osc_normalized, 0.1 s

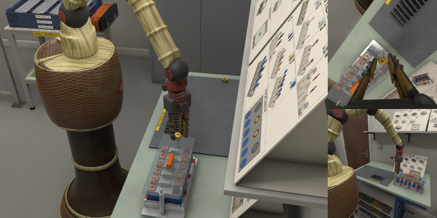R 526 -377 147, -1 0 -100, 74 67 -1, 34. Base. Camera 707 -1544 1136, -16 79 -59, 99 16 -4

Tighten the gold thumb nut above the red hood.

[0.002, -0.002, 0.000, 0.004, 0.006, 0.320, 0.49, 0.000, 0.000, 0.000]
